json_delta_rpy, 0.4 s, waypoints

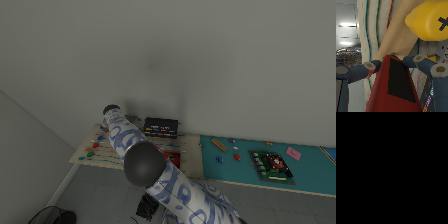R 224 555 146, -1 -1 -100, 99 -13 -1, 40, tips 0 -26 144, 29 12 146, -22 14 145. Base. Head 25 45. Camera 14 186 754, 64 30 -71, 42 -91 0

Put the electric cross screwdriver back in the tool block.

{"arm": {"position": {"x": 0.1, "y": 0.2, "z": -6.4}, "rotation": {"roll": 0.1, "pitch": 0.1, "yaw": 0.0}, "grip": 0.18, "thumb": {"thumb_x": 0.0, "thumb_y": 14.0, "thumb_z": -5.0}, "index": {"index_x": -22.0, "index_y": -10.0, "index_z": -9.0}, "middle": {"middle_x": 19.0, "middle_y": -11.0, "middle_z": -9.0}}, "base": {"forward": -0.1, "left": 0.2, "turn_left": 0.0}}
